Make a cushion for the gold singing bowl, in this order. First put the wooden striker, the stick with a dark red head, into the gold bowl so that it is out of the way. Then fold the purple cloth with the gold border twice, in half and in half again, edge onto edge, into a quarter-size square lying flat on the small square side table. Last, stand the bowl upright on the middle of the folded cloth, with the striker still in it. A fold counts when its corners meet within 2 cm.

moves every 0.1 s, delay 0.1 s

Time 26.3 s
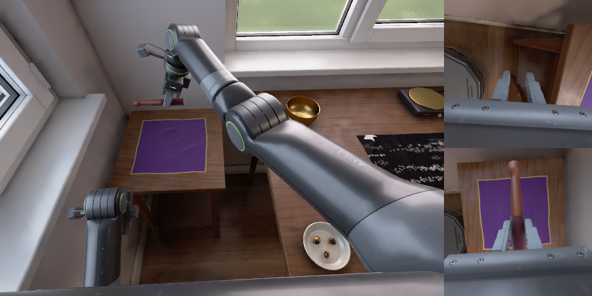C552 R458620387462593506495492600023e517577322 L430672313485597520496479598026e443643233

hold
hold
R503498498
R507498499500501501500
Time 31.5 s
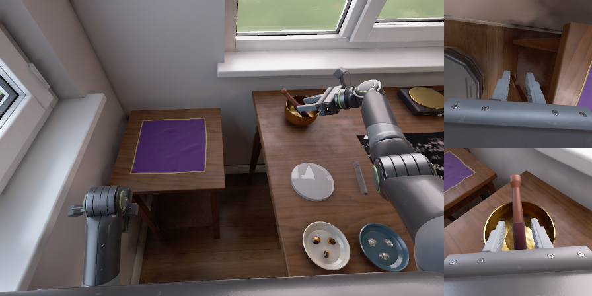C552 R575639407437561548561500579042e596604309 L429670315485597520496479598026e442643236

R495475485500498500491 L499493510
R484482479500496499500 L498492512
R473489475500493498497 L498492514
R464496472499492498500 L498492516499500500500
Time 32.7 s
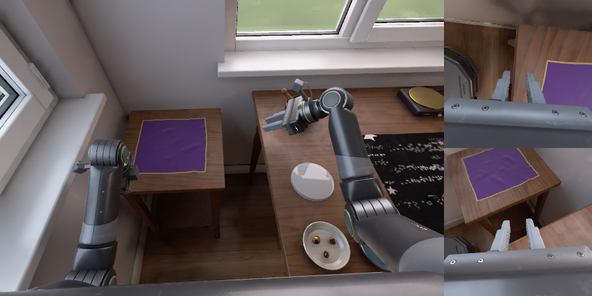C552 R535637376430567525532498595026e583624294 L427663338485598512496487599026e432639263

R455518480499487497500 L496500520496500499500
R455519480499488497500 L496501519496500499500
R456519480499488496500 L496502518496500500500
R457519481499488496500 L497502516497500500500
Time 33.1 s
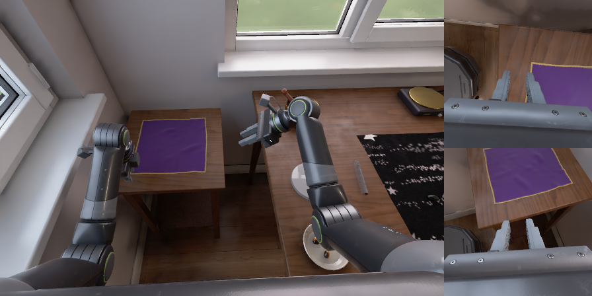C552 R515645367430571511514498599026e566629293 L425664347486599505496494600026e429635274

R457520482499489497500 L498502514497501500500
R459523483499491498500 L498502511
R462525485499493498500 L499501509498500500500
R468525488 L499501507
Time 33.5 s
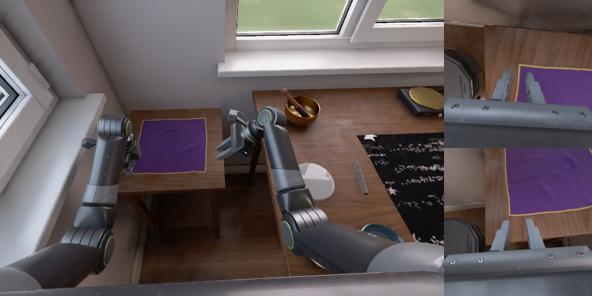C552 R496655360432574499499500600026e549630290 L424665353486599501496498600026e429631281

R474522491500498500500 L500501505499500500500
R483516494 L500502502
R490509496 L501501501
R496504498
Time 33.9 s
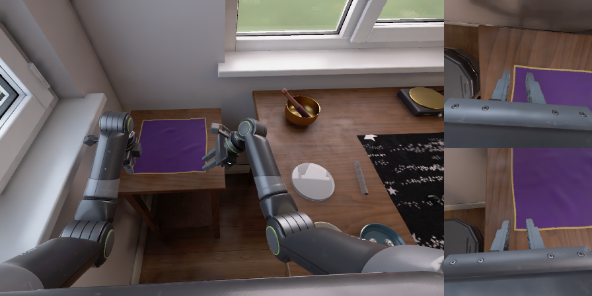C552 R486664357433574497496500600026e540629287 L424666355486599499496500600026e429630284

hold
R501499499
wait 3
R501499500
R502499500
hold
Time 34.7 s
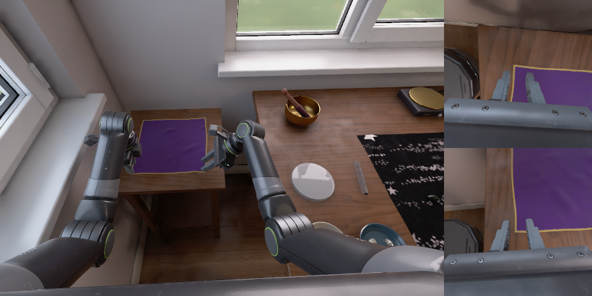C552 R485665357433574497496500600026e539629287 L424666355486599500496500600026e429630284

hold
hold
R500503499 L500503500
R499508499 L500507500
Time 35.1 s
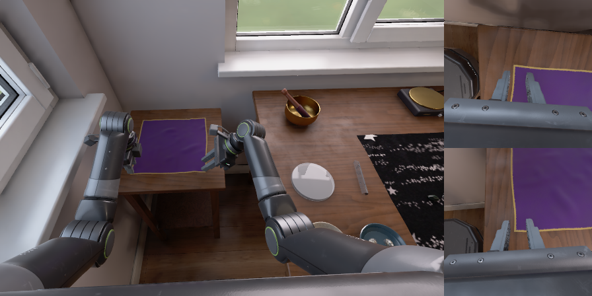C552 R485665357433574497496500600026e539629287 L424666355486599500496500600026e429630284

R498511499 L501511499
R498512499 L501513499
R499510499 L501509499
R500505499 L501505499
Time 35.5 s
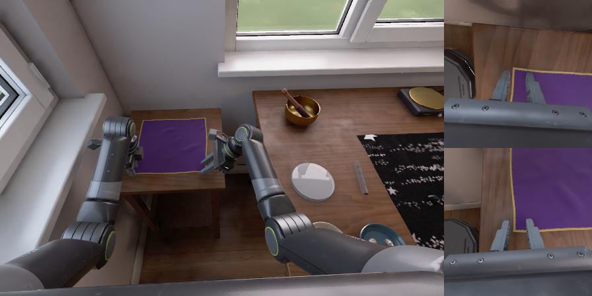C552 R484670357433574497496500600026e539629287 L424672355486599499496500600026e429630283

R500501499
hold
hold
R501499499500500500474 L501499500500500500474
hold
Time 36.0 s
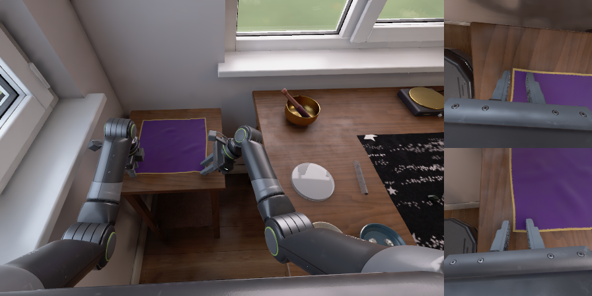C552 R484671357433574497496500600026e539629287 L424673355486599500496500600026e430631283

hold
hold
hold
hold
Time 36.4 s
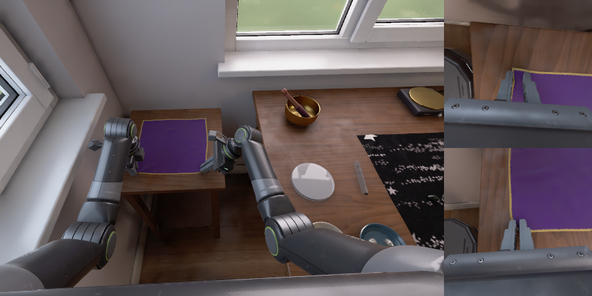C552 R484671357433574497496500600002e539629287 L424673356486599500496500600009e430630283

hold
hold
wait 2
R501495499 L500495498502500501500
R501489497500500501500 L501488497505500502500
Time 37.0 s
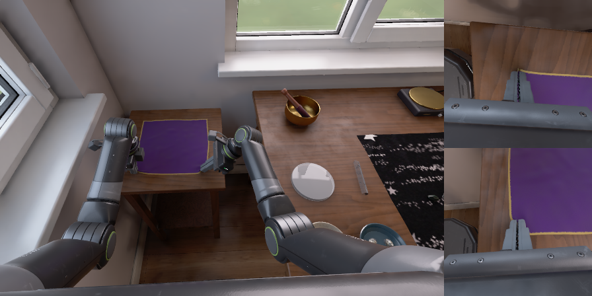C552 R484671357433574497496500600002e539629287 L424672356486599500496500600002e430630283

R500480495500500502500 L501479495508500503500
R500472494500500503500 L501471494511499504500
R500464493499500503500 L502464493514499505500
R500460492497500503500 L502459493515499506500
